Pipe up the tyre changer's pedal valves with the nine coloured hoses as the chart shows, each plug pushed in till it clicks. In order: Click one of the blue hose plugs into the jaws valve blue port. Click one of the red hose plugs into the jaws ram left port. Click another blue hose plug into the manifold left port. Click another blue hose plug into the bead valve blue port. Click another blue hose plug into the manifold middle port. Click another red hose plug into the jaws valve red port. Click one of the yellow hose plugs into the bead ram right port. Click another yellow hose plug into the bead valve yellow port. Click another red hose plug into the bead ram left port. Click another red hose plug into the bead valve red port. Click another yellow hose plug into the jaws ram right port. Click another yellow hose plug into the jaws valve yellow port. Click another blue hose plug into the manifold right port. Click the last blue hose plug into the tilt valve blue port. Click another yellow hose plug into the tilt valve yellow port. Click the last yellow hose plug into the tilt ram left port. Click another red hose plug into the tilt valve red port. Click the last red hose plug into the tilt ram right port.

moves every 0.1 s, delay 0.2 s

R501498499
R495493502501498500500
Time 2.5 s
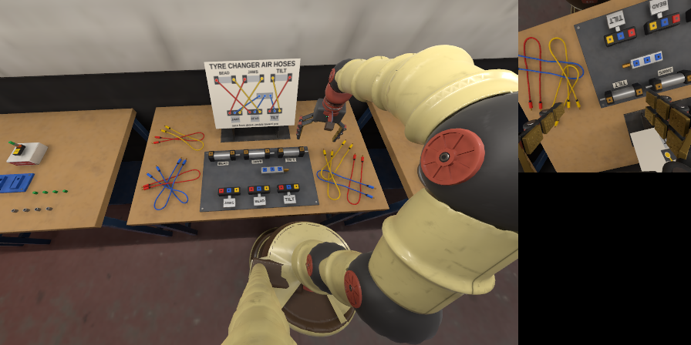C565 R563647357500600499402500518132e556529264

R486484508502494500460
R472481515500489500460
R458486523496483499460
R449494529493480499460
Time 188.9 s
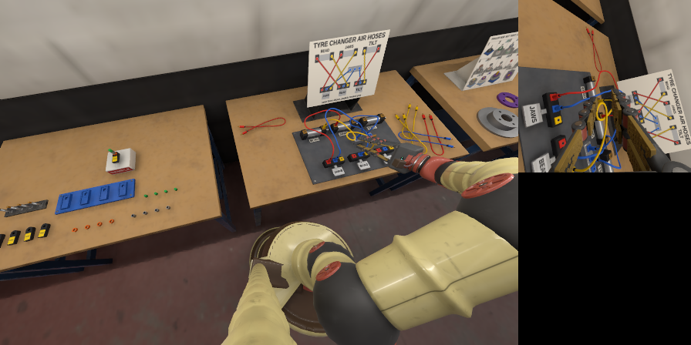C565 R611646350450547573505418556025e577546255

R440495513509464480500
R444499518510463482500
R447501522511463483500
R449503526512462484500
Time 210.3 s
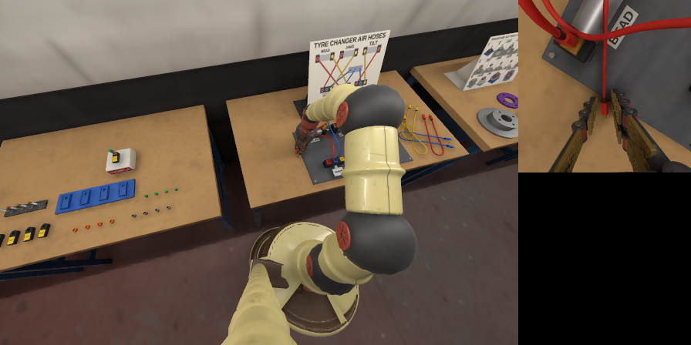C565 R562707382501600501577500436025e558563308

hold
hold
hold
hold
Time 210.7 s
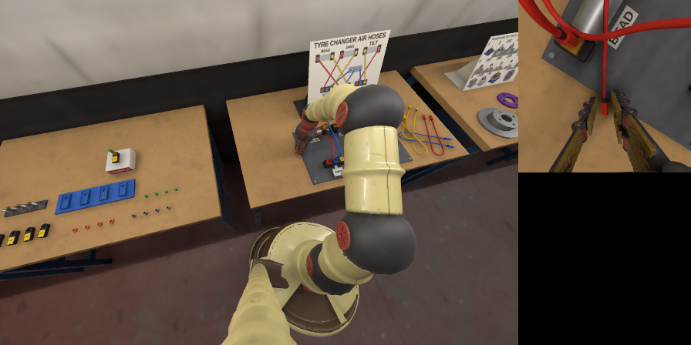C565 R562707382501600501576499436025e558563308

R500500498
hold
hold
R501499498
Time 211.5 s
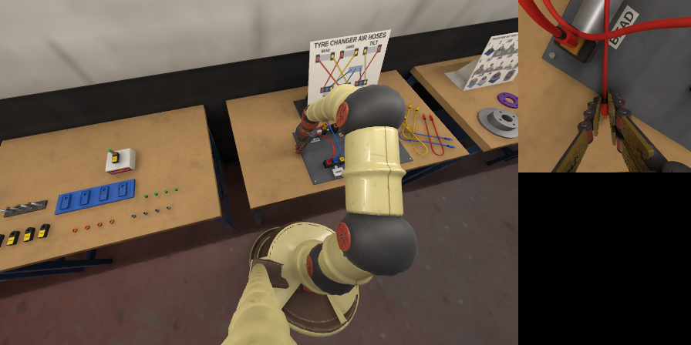C565 R562707381501600501577500436012e558562307

R497457495
R496457493
R498471495
R500488497
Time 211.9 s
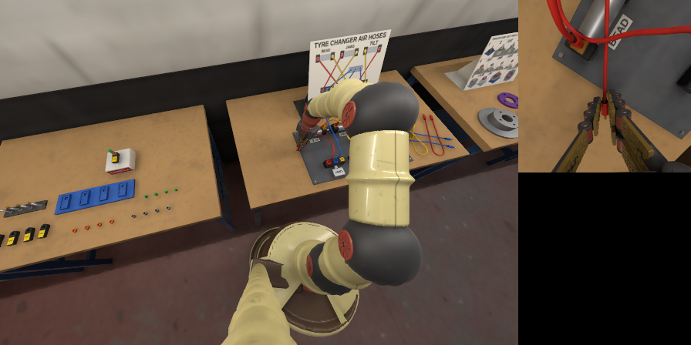C565 R561696380501600502577500436012e557556301

hold
hold
hold
R500498498500500500500
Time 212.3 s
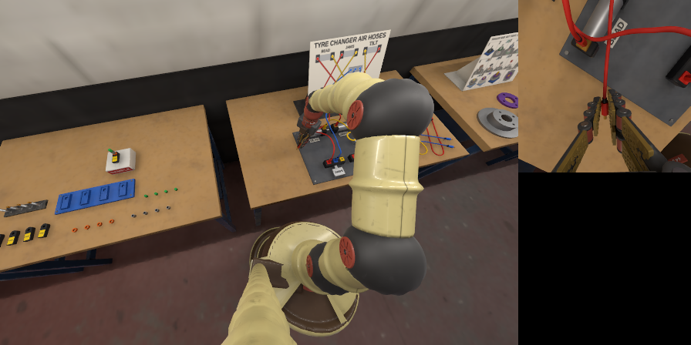C565 R560689380501600501577500436012e557552298

R499492497501499500500
R496477496505497499500
R489461493510492497500
R479450486515484494500
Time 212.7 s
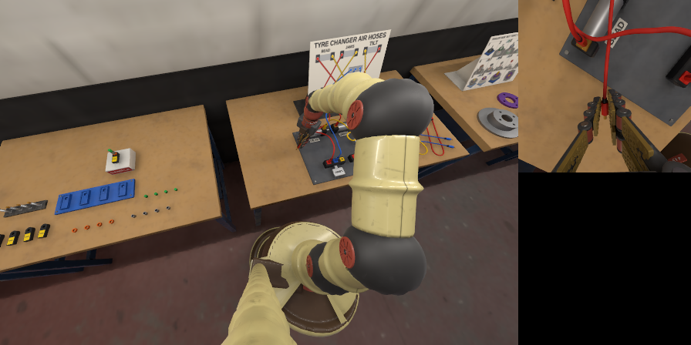C565 R560689379501600501577500436012e557552297

R471447481519477491500
R467449479522473490500
R468453479523472491500
R475455479523472492500
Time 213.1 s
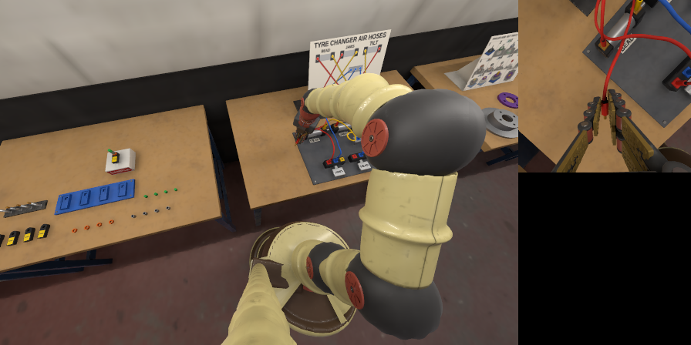C565 R554674376505598518586505449012e552541275

R491457478524474493500
R516460476525478492500e510495427
R539463474524484492500
R553467474522490491500e497500442
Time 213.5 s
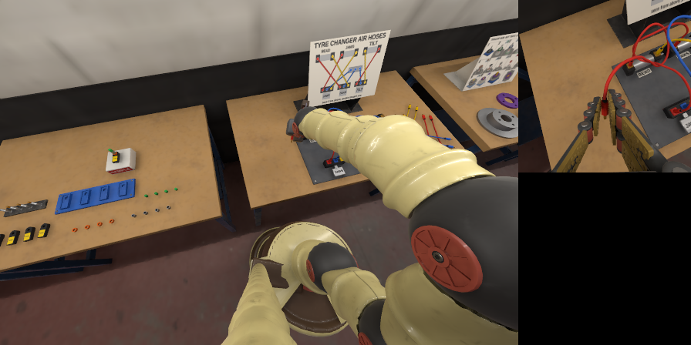C565 R543653368503584554600502491012e554535245

R560472477519495491500e487510450
R565473477518498490500e478515456
R566472476517499490500e473507473
R564483481512500490500e476504498
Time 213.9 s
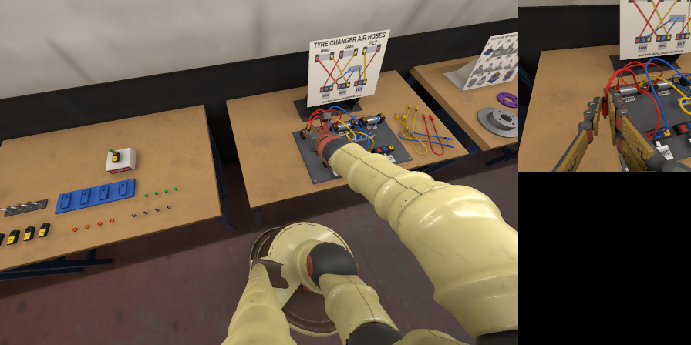C565 R560641359500563578599491507012e552533223

R563494485509500491500e484502518
R563509492505499494500
R564522497503497498500
R564532501502494501500
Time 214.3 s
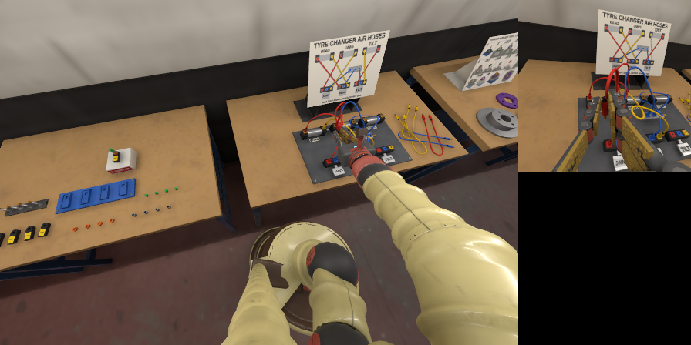C565 R585634351504547588597477508012e543535221

R563538501502492504500
R558543497504489507500
R550548490506487509500
R538554483508486511500
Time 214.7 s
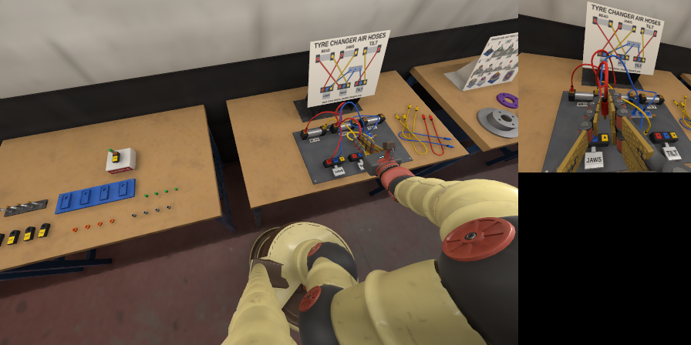C565 R609645350496544590596477516012e560536244

R527557480508486513500
R514555484506488512500
R505549493504491509500
R499538501501494506500
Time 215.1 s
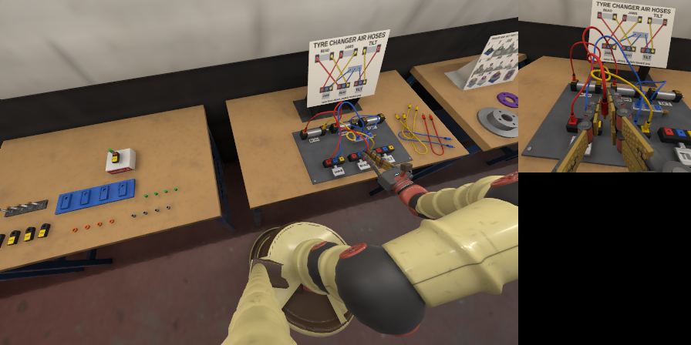C565 R624667345471532590594489534012e598553260

R496530505500496504500
R497517504
R498507501500499500500
R499499499
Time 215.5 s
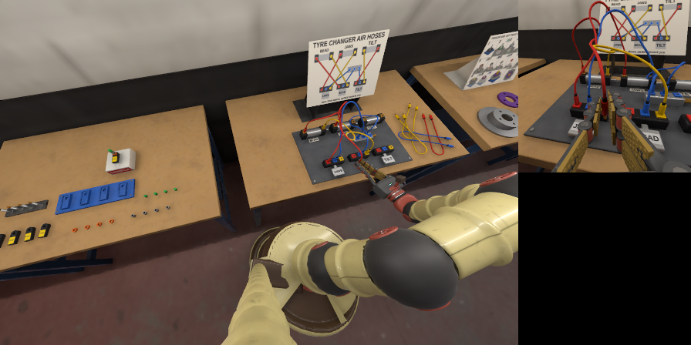C565 R625684344458525587590498543012e615570266

hold
Re472518489
hold
hold
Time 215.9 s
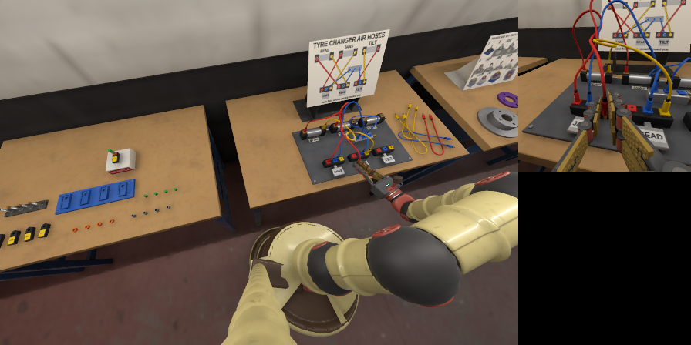C565 R625686345458525587590498544012e617572267

R498498500
hold
hold
hold
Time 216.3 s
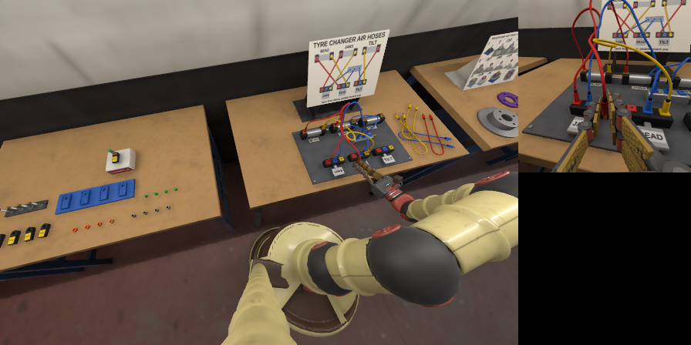C565 R625686345458525587590498544012e616572267

R513499511
R527499522
R533502527
R526505524
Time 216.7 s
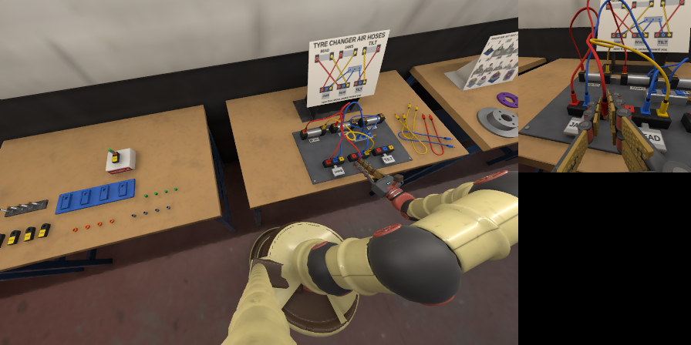C565 R626686346458525587590498544012e617573268

R512506522
R499505522
R492504520
R490503517
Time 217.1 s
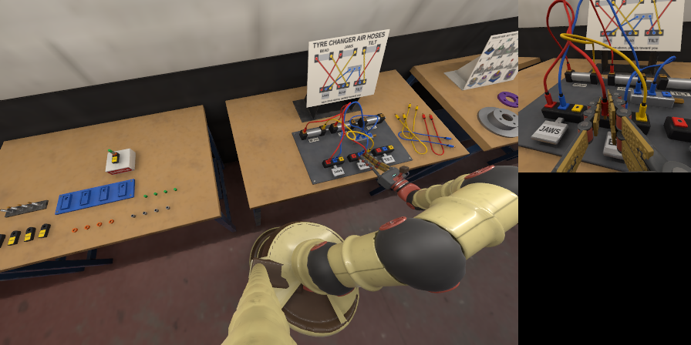C565 R636689358457525587589498545012e621579273

R493501511
R496500506
hold
hold
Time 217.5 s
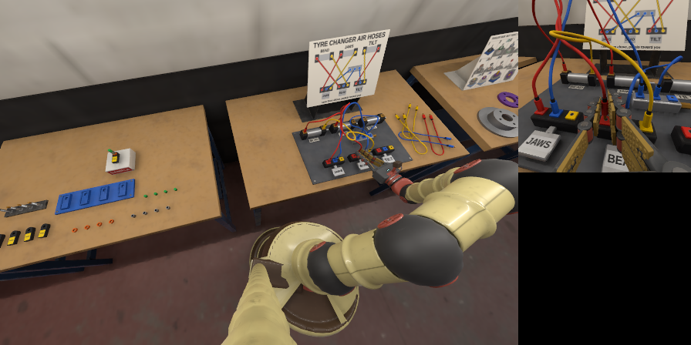C565 R634690364458525587590498544012e621580278

hold
hold
hold
R498498499
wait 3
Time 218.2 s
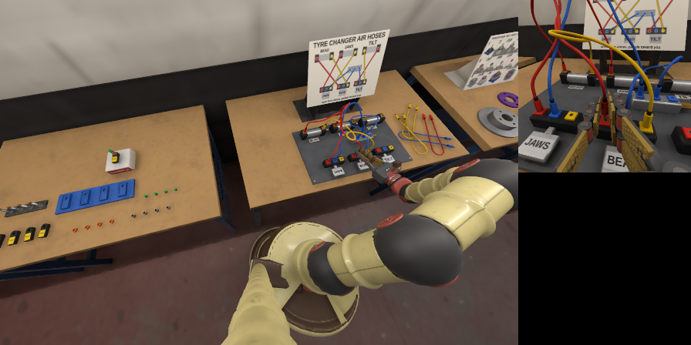C565 R634691364458525587590498544012e620581278

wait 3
R499498499
R500498499
R500499499
R500500499
R499501499
R499502499
R499502499
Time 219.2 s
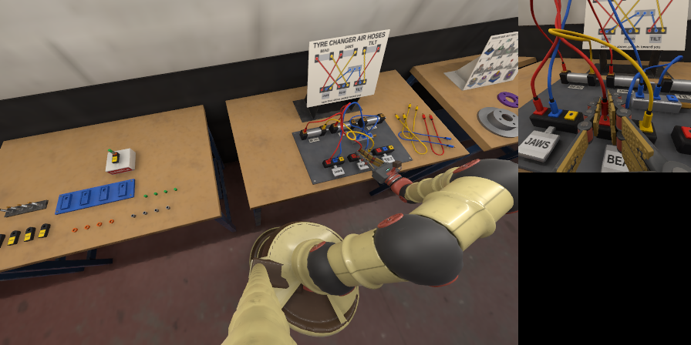C565 R634691364458525587590498544012e621581278

R499501499
hold
hold
hold
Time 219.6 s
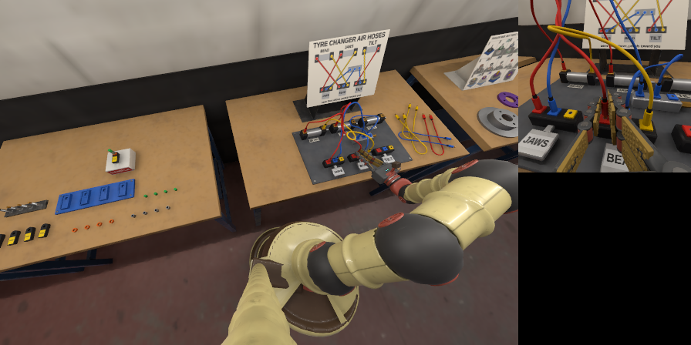C565 R634692364458525587590498544012e621582279

R499503498
R499508499
R499511499
R499511499
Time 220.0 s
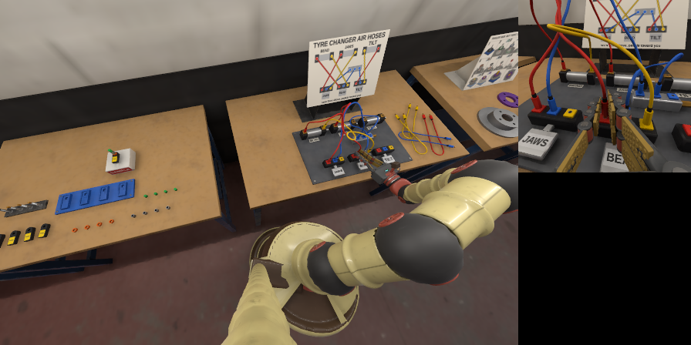C565 R634693364458525587590498544012e622583279

hold
hold
R498502499
R499499499
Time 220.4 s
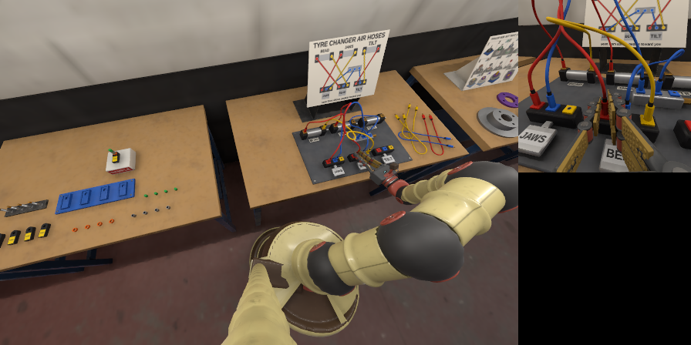C565 R635695365457523587590498544012e624586280

R499498499
R499497499
hold
hold
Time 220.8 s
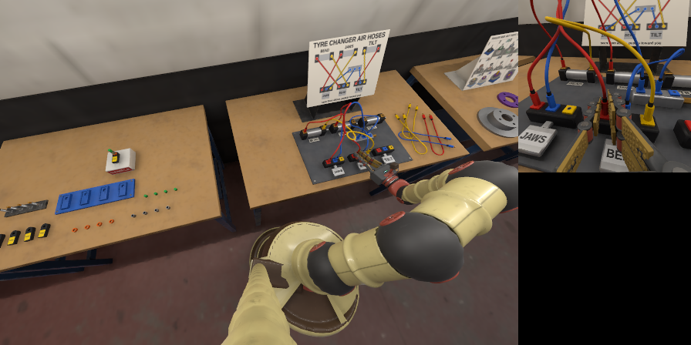C565 R634695364457525587590498544012e623585279

R499498499500500500500
R499498499500500500515
R499498499500500500509
hold
hold
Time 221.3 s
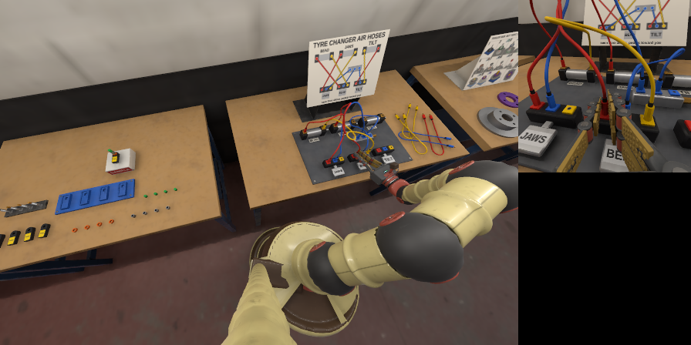C565 R634695364458525587590498544012e622584279

hold
hold
hold
hold
